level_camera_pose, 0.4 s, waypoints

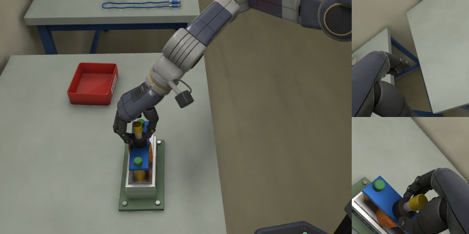R -91 612 541, 0 100 -1, -97 0 -26, 27, tips 15 26 124, 23 68 125, 6 67 125, -10 41 56, -22 41 51. L 115 484 78, 0 100 0, 98 0 18, 96, tips 15 12 123, 21 -106 124, 4 -106 125, -13 -107 122, -28 -104 102. Base. Camera 760, -1 71 70, 100 1 0
R477653385500600499403500474027t500500500i500500500m500500500r500500500l500500500 L529621270500600500598500518096t500500500i500500500m500500500r500500500l500500500 B500500500

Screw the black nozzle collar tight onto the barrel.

R477653385500600500419500559012t503531489i498483495m500486494r500502499 L529621269500600500598500518096
